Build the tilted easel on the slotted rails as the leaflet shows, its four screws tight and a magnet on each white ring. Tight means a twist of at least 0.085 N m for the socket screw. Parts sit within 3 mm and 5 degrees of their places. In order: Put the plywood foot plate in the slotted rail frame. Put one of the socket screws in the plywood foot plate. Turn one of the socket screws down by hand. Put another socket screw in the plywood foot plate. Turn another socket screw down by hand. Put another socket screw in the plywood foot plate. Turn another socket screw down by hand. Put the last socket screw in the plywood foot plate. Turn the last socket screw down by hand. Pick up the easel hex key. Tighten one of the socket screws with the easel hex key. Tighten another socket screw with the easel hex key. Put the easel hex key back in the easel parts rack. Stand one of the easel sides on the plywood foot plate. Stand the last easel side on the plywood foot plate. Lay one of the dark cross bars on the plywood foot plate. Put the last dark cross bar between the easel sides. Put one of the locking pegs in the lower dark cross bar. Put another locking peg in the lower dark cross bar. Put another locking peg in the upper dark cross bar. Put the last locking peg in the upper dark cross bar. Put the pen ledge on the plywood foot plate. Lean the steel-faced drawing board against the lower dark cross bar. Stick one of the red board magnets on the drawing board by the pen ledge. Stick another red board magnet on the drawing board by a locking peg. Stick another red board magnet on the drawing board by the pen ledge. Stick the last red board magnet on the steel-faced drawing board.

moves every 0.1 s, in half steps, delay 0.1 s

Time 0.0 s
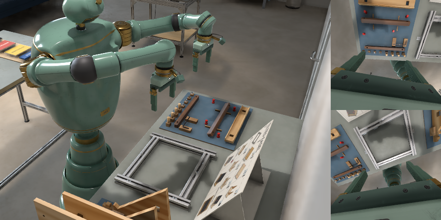C534 R502686533500600500443500418110e439631497 L546689619500600500443500418110e518657681

hold
R509504488498498497500
R524510472493494490500
R542520456488488484500
R554528445485486479500 L497498500
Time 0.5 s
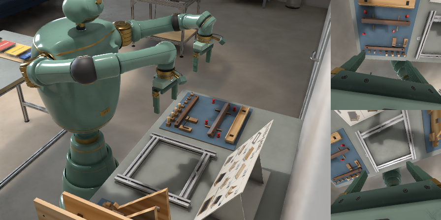C534 R505687529504600497446499416110e439632497 L547689619500600500443500418110e518658681

R562530439483484478500
R564530438482484476500
R565528437484484475500
R565528437484484475500
